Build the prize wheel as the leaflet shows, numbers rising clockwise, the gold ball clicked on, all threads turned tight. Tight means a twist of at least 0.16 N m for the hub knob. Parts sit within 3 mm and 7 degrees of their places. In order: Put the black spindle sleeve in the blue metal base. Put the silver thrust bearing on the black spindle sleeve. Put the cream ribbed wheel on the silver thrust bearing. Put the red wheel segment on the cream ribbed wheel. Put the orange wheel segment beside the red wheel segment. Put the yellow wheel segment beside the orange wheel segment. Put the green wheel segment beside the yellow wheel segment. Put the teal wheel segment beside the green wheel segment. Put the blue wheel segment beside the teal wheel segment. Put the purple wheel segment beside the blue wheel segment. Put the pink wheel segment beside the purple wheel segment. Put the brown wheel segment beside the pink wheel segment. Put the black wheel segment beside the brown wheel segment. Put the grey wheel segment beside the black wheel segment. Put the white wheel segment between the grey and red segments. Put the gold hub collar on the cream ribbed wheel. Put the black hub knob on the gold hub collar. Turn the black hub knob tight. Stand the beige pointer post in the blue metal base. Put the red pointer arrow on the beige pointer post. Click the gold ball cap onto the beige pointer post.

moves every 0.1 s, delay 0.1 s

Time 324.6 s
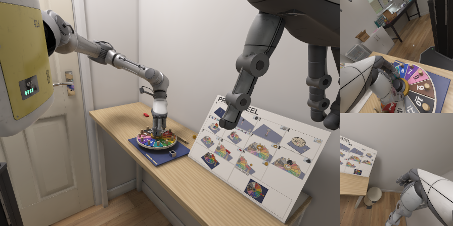C521 R533517308500600500598500517104t509490633i525612635m507613635r489613631e472499230 L489607469498600502475498597042t513481634i526423635m507422636r489456571e409528522

L499498497499444498500t501497500i500503500m500501500e444555477
L499499499500442498500t501495500i500505500
L500499501501447498500t501495500i500505500
L499499501501468498500t501495500i500505500
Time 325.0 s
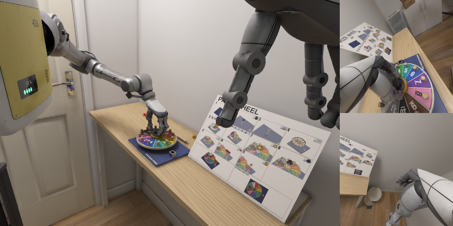C521 R532517308500600500598500517104t509490633i525612635m507613635r489613631e472499231 L488607469498600499413499549036t514476634i526425635m507422636r489456572e388545516

L499500501501488499500t501496500i500505500
Lt501496500i500501500
L499500501t501496500
Lt501496500
